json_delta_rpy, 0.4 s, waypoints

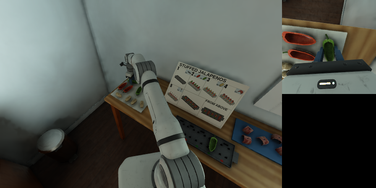R 791 88 845, 0 0 -100, 84 -54 0, 34. Base. Head -9 48. Camera 1 138 1568, 65 -11 -75, -16 -99 0

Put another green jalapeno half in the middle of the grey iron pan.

{"arm": {"position": {"x": -9.8, "y": -5.4, "z": 51.6}, "rotation": {"roll": 0.0, "pitch": 0.0, "yaw": -2.0}, "grip": 0.27}}
